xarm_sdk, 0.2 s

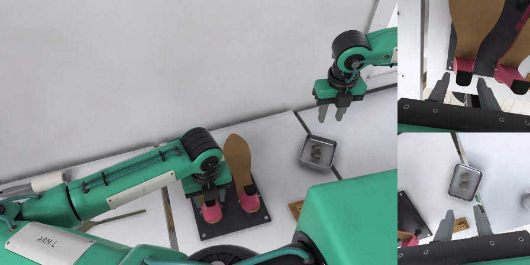R 535 -128 1002, 0 0 -100, -13 -99 0, 36. L 394 240 942, 0 0 -100, 8 -100 0, 50. Camera 30 248 1612, 66 -2 -75, -16 -98 -12
right.set_servo_cartesian([535.2, -127.7, 1002.3, 179.9, -0.1, -7.4])
right.set_gripper_position(276)
left.set_servo_cartesian([393.9, 240.4, 942.3, 179.7, -0.2, 4.3])
left.set_gripper_position(387)

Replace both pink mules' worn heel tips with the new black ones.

right.set_servo_cartesian([534.9, -127.9, 1001.9, 179.9, -0.2, -7.4])
left.set_servo_cartesian([393.6, 240.5, 942.7, 179.7, 0.0, 4.3])
left.set_gripper_position(461)
